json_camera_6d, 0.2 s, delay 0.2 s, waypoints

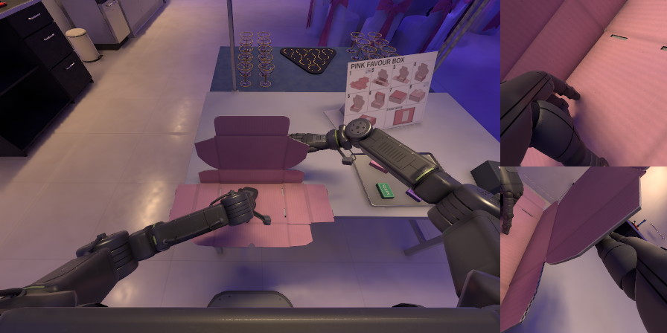R 173 -33 691, -30 50 81, -92 -38 -10, 24, tips 44 88 62, 22 120 81, 3 128 85, -15 122 82, -33 103 72. L 5 138 677, 0 61 80, -25 77 -59, 62, tips 13 11 103, 13 -90 103, 5 -36 63, -8 -34 55, -18 -32 50. Base. Head 0 53. Camera 1414, 0 -60 -80
{"right": {"position": [0.173, -0.033, 0.691], "rotation": [-0.260, 0.774, -0.577, -0.919, -0.383, -0.099], "gripper": 0.024, "thumb": [0.044, 0.088, 0.062], "index": [0.022, 0.120, 0.081], "middle": [0.003, 0.128, 0.085], "ring": [-0.015, 0.122, 0.082], "little": [-0.033, 0.103, 0.072]}, "left": {"position": [0.005, 0.138, 0.677], "rotation": [0.968, 0.199, -0.154, -0.252, 0.770, -0.587], "gripper": 0.062, "thumb": [0.013, 0.011, 0.103], "index": [0.013, -0.090, 0.103], "middle": [0.005, -0.036, 0.063], "ring": [-0.008, -0.034, 0.055], "little": [-0.018, -0.032, 0.050]}, "base": [0.000, 0.000, 0.000], "head": [0.000, 0.924]}

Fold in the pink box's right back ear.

{"right": {"position": [0.175, -0.007, 0.657], "rotation": [-0.181, 0.782, -0.596, -0.935, -0.325, -0.142], "gripper": 0.024, "thumb": [0.047, 0.088, 0.062], "index": [0.022, 0.120, 0.081], "middle": [0.003, 0.128, 0.085], "ring": [-0.015, 0.121, 0.082], "little": [-0.033, 0.103, 0.072]}, "left": {"position": [0.004, 0.143, 0.680], "rotation": [0.966, 0.206, -0.156, -0.258, 0.763, -0.592], "gripper": 0.047, "thumb": [0.012, 0.012, 0.103], "index": [0.015, -0.078, 0.106], "middle": [0.005, -0.036, 0.063], "ring": [-0.009, -0.033, 0.056], "little": [-0.018, -0.032, 0.050]}, "base": [-0.001, 0.000, 0.000], "head": [0.001, 0.923]}
